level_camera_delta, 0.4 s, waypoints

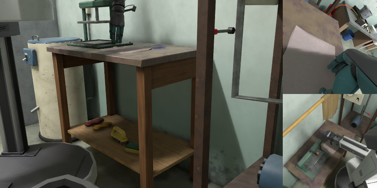R -122 119 1479, -15 97 17, 8 19 -98, 49, tips 15 16 122, 21 80 123, 4 80 123, -12 80 120, -27 81 106. Camera 978, -1 28 96, 100 3 0

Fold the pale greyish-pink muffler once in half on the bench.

R486512499486550492501t500499500i500500500m500500500r500501500l500501500
